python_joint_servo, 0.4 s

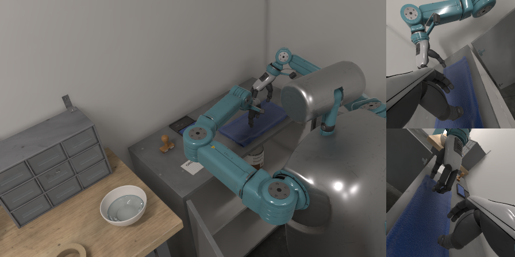R joints 86 45 -43 84 90 -87 -36, 619 -247 876, 3 -2 -100, 39 92 -1, 46, tips 15 16 124, 21 77 125, 4 77 125. L joints 115 8 -90 87 85 -52 18, 550 -124 875, 3 -6 -100, -42 90 -6, 46, tips 15 -16 124, 21 -78 125, 4 -78 125. Torso joints 127. Camera -230 709 1735, 66 -44 -61, -63 -77 -12
right.servo_j([1.494, 0.779, -0.751, 1.470, 1.563, -1.513, -0.621])
right.gripper.move(0.046)
right.move_thumb(0.015, 0.016, 0.124)
right.move_index(0.021, 0.077, 0.125)
right.move_middle(0.004, 0.077, 0.125)
left.servo_j([2.003, 0.144, -1.579, 1.518, 1.482, -0.900, 0.311])
left.gripper.move(0.046)
left.move_thumb(0.015, -0.016, 0.124)
left.move_index(0.021, -0.078, 0.125)
left.move_middle(0.004, -0.078, 0.125)
torso.move(0.127)

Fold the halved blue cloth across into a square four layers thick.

right.servo_j([1.580, 0.584, -0.800, 1.205, 1.608, -1.621, -0.921])
right.move_index(0.021, 0.078, 0.125)
left.servo_j([1.925, -0.022, -1.487, 1.206, 1.712, -1.008, -0.223])
left.move_thumb(0.015, -0.017, 0.124)
